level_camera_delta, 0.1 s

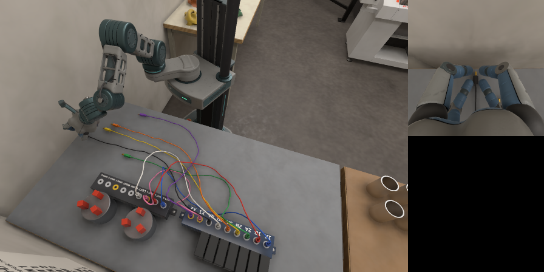R -547 735 535, -63 74 23, 73 47 49, 26, tips 0 -23 158, 22 0 158, 0 22 157, -22 0 157. Base. Camera 806, 2 83 56, 100 -2 0

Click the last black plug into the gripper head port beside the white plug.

R499519500500501500499i500500500m500500500 B500500500
